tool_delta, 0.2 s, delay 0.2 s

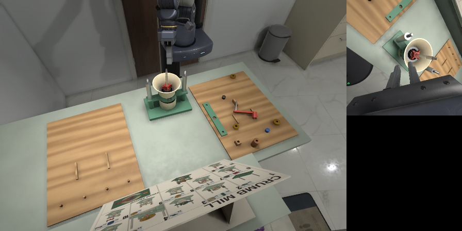R -13 529 661, 1 91 -41, -11 -40 -91, 22. Base. Camera 1582, 0 82 58, 100 0 0

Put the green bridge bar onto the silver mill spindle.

R523502477508499523509 B500500500
